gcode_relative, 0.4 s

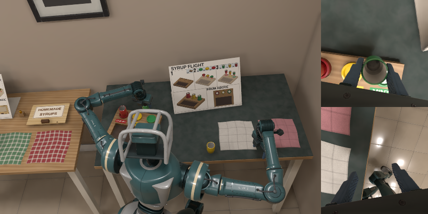R 362 -440 113, 0 0 -100, -70 -71 0, 70. L 471 251 105, 26 1 -97, 4 -100 0, 44. Base. Camera -608 -437 1547, 57 31 -76, 38 -92 -10

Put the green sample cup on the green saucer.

T1 G91 G1 X0.0 Y0.0 Z0.0 A0.0 B0.0 C0.0 S79.9
T2 G91 G1 X-28.0 Y-34.7 Z-14.1 A0.1 B-0.1 C-1.4 S41.3
